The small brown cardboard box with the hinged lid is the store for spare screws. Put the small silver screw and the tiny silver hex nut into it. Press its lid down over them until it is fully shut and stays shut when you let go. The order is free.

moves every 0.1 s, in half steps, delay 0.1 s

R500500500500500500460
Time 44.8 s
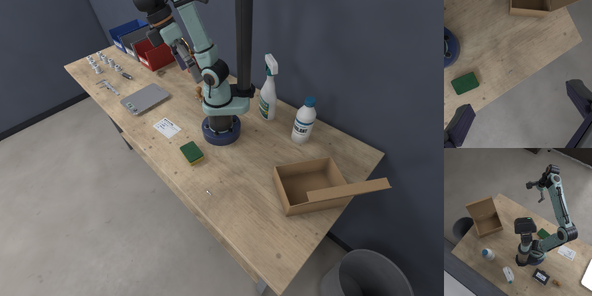C551 R476561350531595490542477412092e462531420

R487514498502514504460
R466538495503534510460
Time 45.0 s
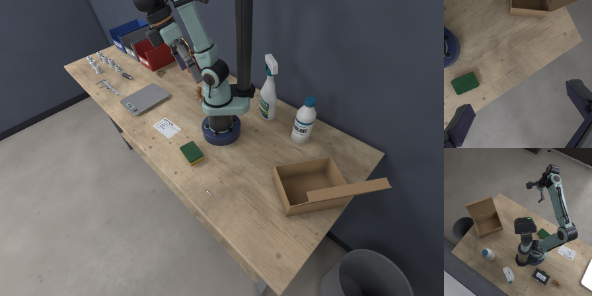C551 R476561350531595490542477412089e462531420

R442564494505558514460
R427582497505574516460
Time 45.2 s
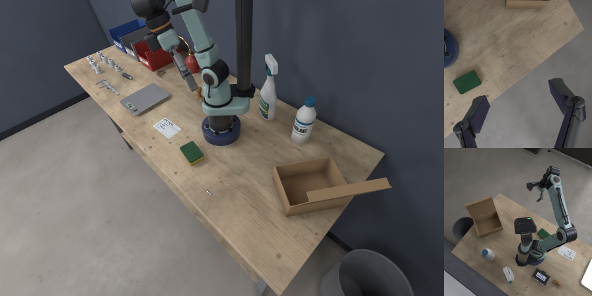C551 R472565350526596488532480407057e463531420

R418590503504586518476
R414594510499592517500
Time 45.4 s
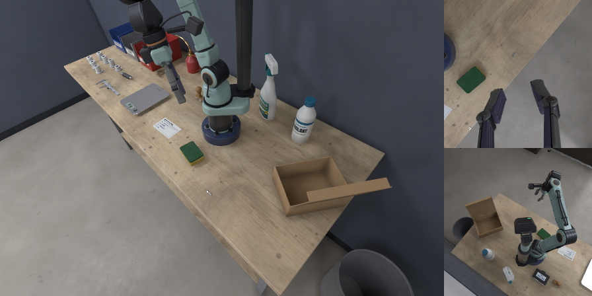C551 R465573349518597484510482402026e464531422

R413592519496596515500
R412590526494598511500
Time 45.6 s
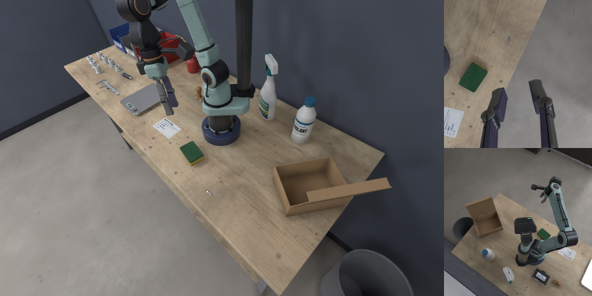C551 R458581350508598480482482403027e463531424

R415588533491600506500
R415588539488600503500
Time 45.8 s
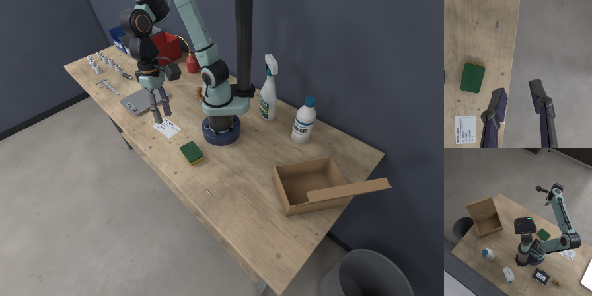C551 R450590353498598478454480413027e461533427

R416588544486602499500e465522533
R419586547484602495500e465522529
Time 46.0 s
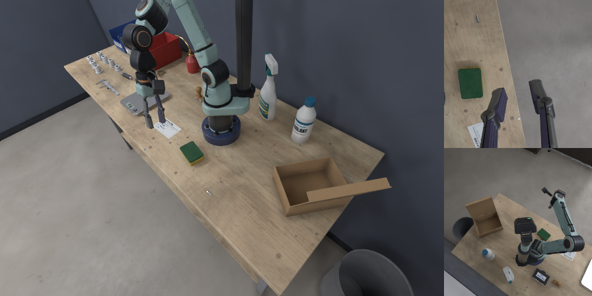C551 R442598356491597476430476433027e458534430

R424584550480600493500e465524529
R426584554480600490500e468524529
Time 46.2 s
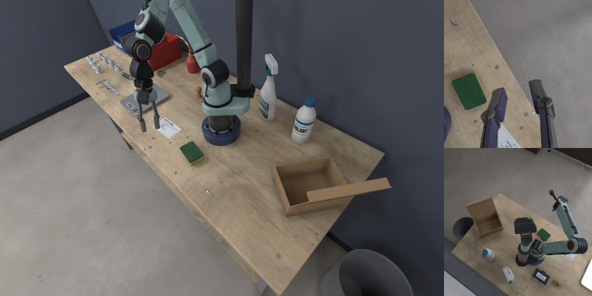C551 R435605360484595475412475459027e455536433

R428584558478600489500e467526527
R430586560476600485500
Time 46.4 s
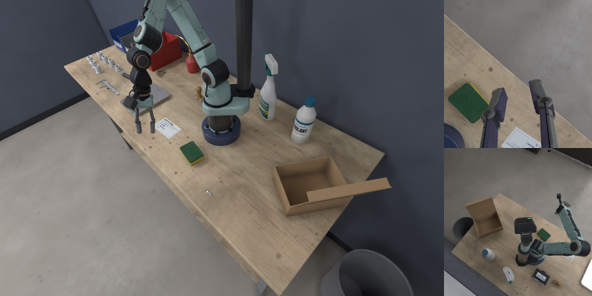C551 R428613365480594474403476490027e452538436

R433590562475602483500
R435592566475602483500
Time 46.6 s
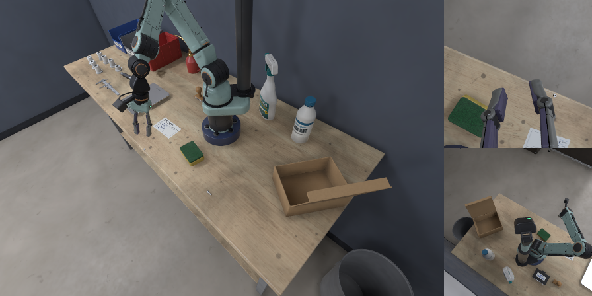C551 R421621371476594474404482522027e449541438

R441592568476598485500
R445592569477590487500
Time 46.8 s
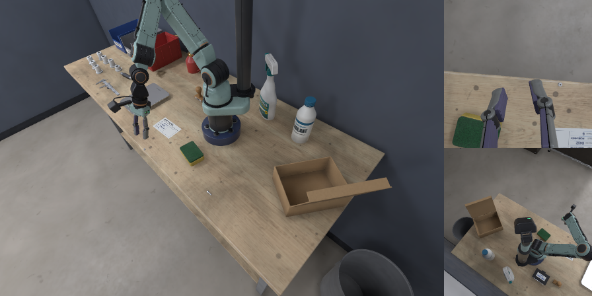C551 R415629377473593475416489553027e444544440

R453592565482576491500e446566534
R462590559488560496500
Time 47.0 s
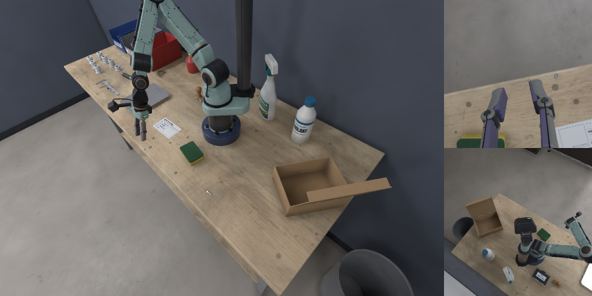C551 R410638383470592476433497574027e440549443

R471582551494542498500
R478574546499528502500
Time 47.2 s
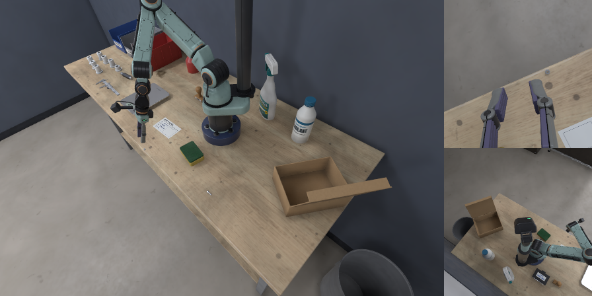C551 R407646388467592479447501585027e435555446

R483560539500520503500
R487548533502514504500
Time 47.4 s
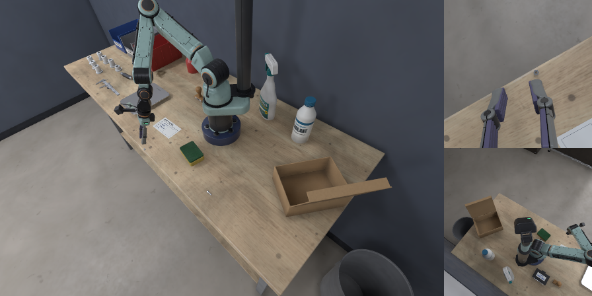C551 R405652392465592481454501589027e431561448

R493532522502510501500
hold
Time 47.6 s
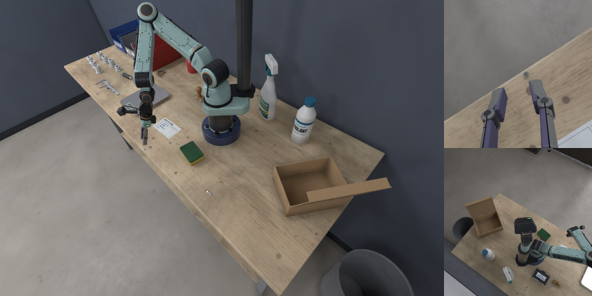C551 R404657395464592483458500591027e429565450

hold
hold
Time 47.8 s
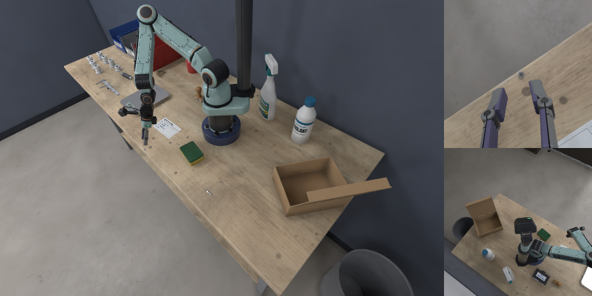C551 R404658396464592484460500591027e429567450

R487518498500504500500
R475538496500510500500
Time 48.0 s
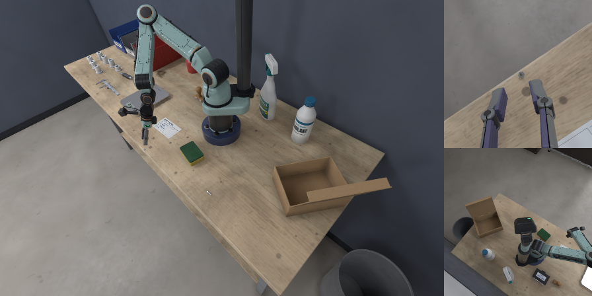C551 R404658396464592484460500591027e429566450

R472550494500512500500
R478546496
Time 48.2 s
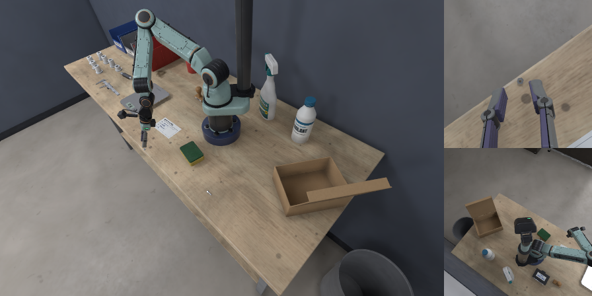C551 R401662396463592485463500593027e426569449

R487536498502504501500
R493528500
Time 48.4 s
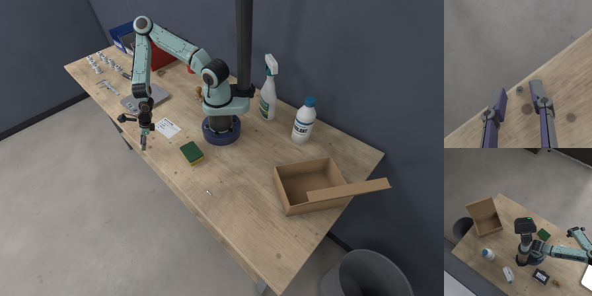C551 R399666395463592486465500594027e423574448

R497518498500502500500
hold
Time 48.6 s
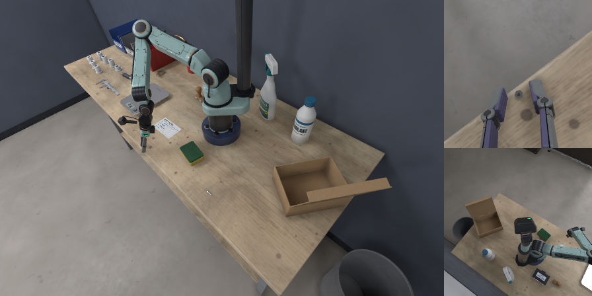C551 R399668395462592487465499594027e422576447

R499504502
R499502502500500500490
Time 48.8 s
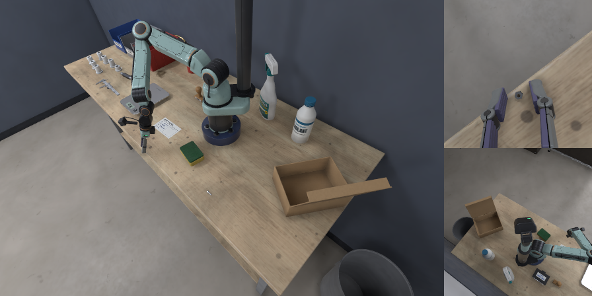C551 R399669395463592487466500594027e421577447

R499502502500500500490
R500502500500500500490
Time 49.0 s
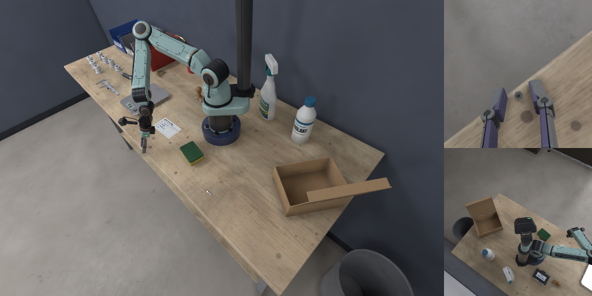C551 R399669395463592487466500594027e422578447

hold
R500502500500500500482
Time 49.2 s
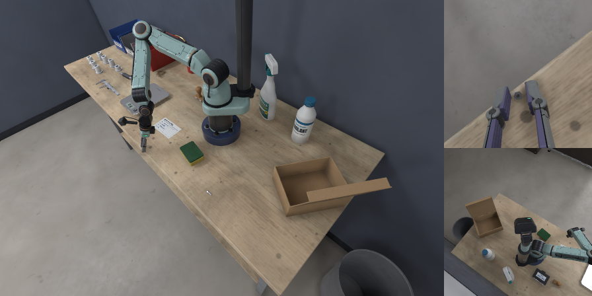C551 R399669395462592487466500594017e422577447

hold
hold
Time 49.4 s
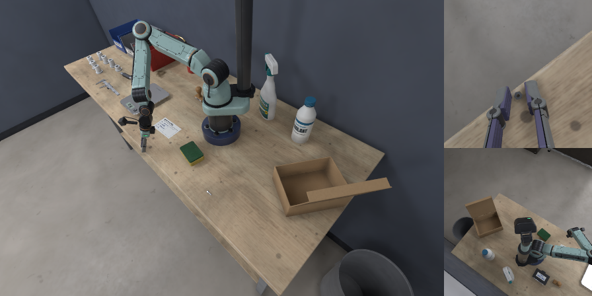C551 R399669395462592487466500594017e422577447

hold
hold
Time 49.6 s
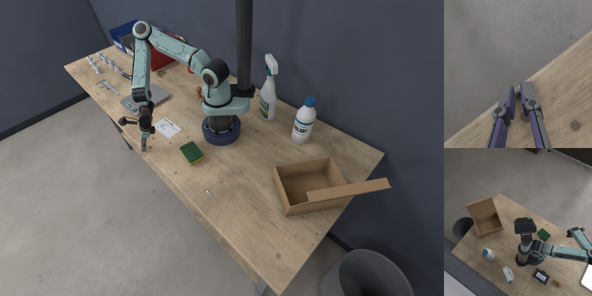C551 R399669395462592487466500594007e422577447

hold
R500498500
R503480500500498500500
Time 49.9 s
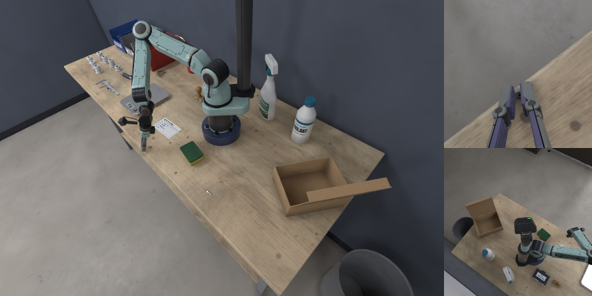C551 R399669395462592487466500594007e422577447

R507458498500494500500
R514434491498486499500
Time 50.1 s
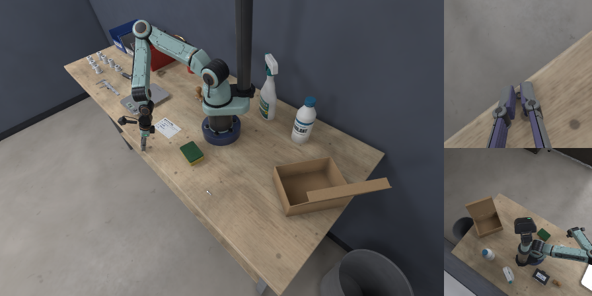C551 R399667395462592486465500594007e422577447

R521424483497480498500
R524424478497476498500
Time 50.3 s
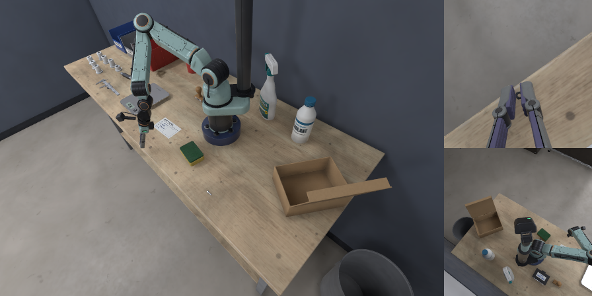C551 R400661394463592484461500592007e424572448

R524434478500478497500
R518458483500484497500
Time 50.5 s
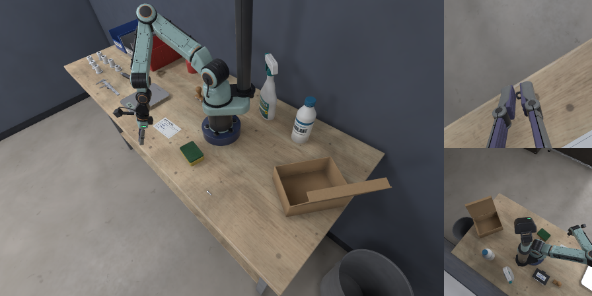C551 R403654392465592481454502589007e428566449

hold
hold
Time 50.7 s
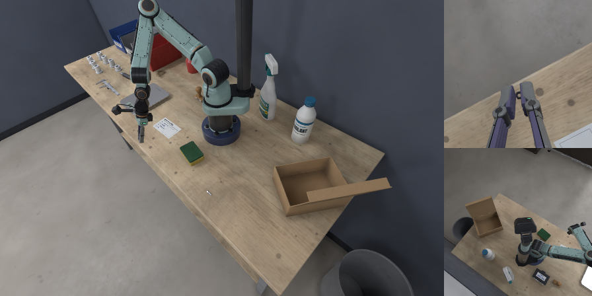C551 R404650391467592479450502587007e431561449

R500500500
hold
R503494500500498500500
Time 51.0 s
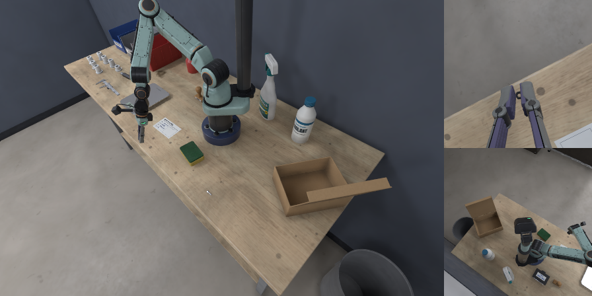C551 R404650391467592479450502587007e432561449

R514468488498488499500
R528440476498476499500
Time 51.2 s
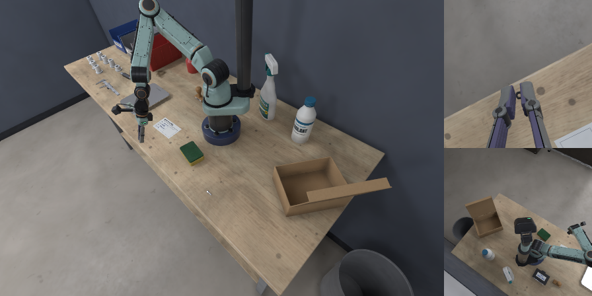C551 R405650391468592479449502586007e432561449

R547418465500464497500
R557412458501458496500
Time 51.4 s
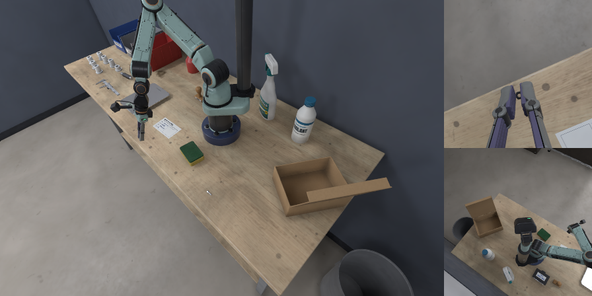C551 R407643388470592476442503582007e435557449

R565412454502454494500
R572416449501454496500
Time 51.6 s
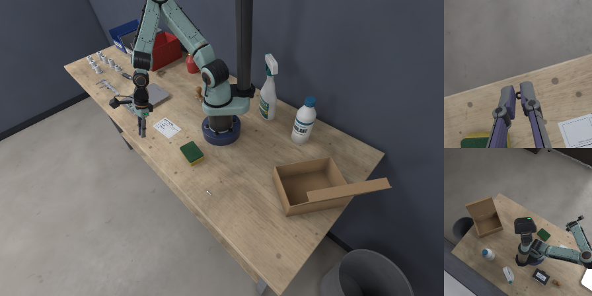C551 R413635384474593472432503573007e441551449

R577424445502454497500
R581432443504454498500e534472485
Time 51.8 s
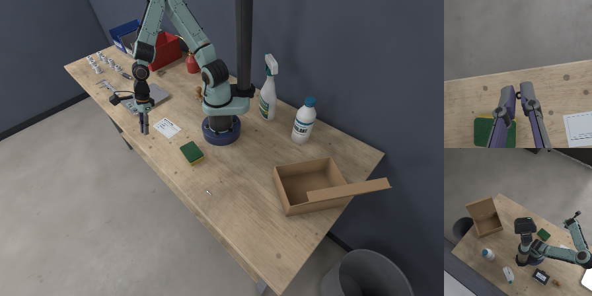C551 R419628380480593470422503563007e447547448

R586442440506454499500e521476479
R592448439506454502500e513480472
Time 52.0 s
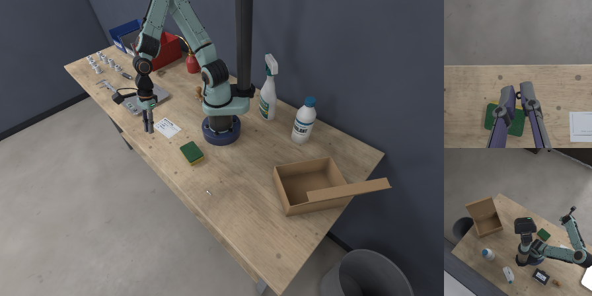C551 R427622375484594469414503551007e451543446

R597456438505454504500e508480466
R600462441505454504500e506480462
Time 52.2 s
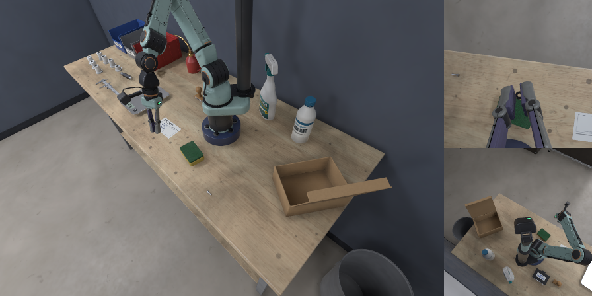C551 R435617369488594469408501538007e452541444

R603472440504454505500e505480454
R604480439504454505500e507478445
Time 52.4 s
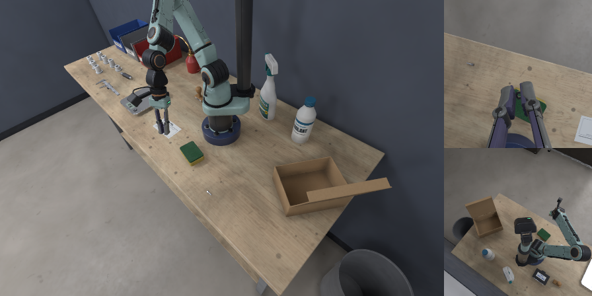C551 R444614364491594469403499525007e453540441

R609488439501456506500e510476437
R611494443499456504500e517476435
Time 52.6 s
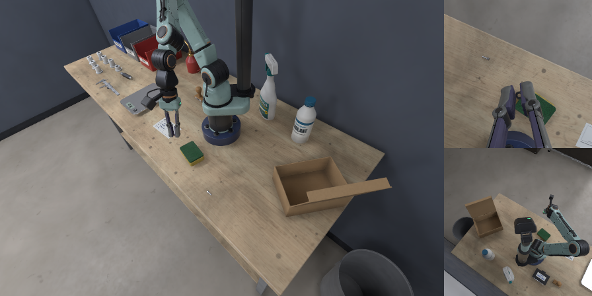C551 R454612358493595469401497510007e453537436

R616502450496454505500e523478437
R618508457496454505500e532478439
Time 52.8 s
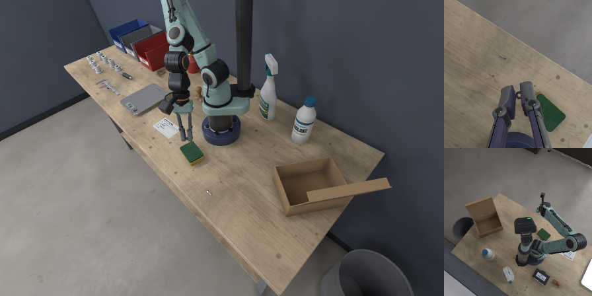C551 R464612353496595468400495497007e455535430

R621520464495454504500
R621530466494456501500
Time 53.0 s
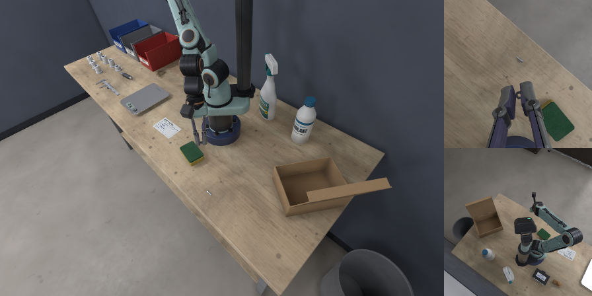C551 R475613350499594467402493482007e458533424

R621538469494456498500
R619542472492456497500
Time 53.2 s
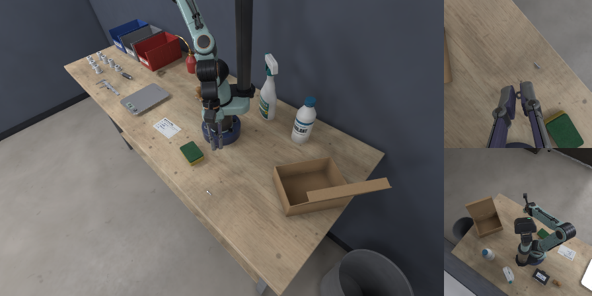C551 R486616347503594465405492469007e463531418

R618546477492456494500
R614548479490456493500
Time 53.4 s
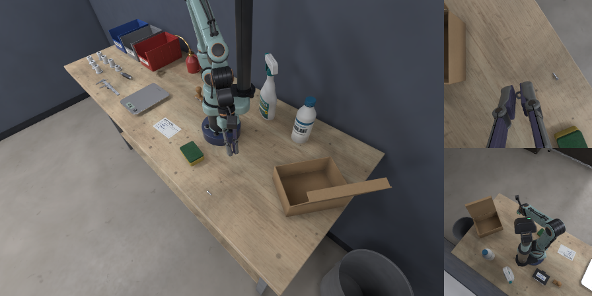C551 R497620344509593464410492456007e473529412

R611552479492458491500
R609556479492462491500
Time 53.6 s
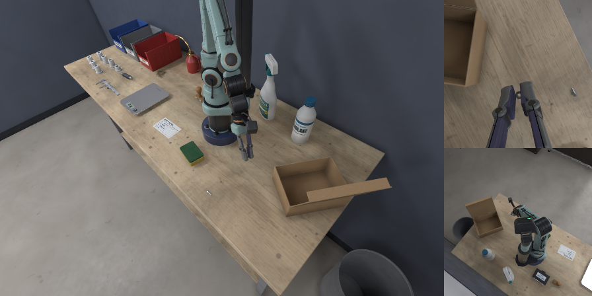C551 R507624343515592464417492445007e485529408

R609564482494464491500
R608568484496466489500e619554442
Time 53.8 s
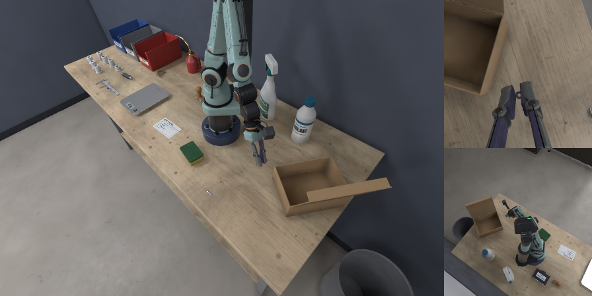C551 R517630341522591464424493435007e498531403

R606574485497468488500e611564443
R604578486497472488500
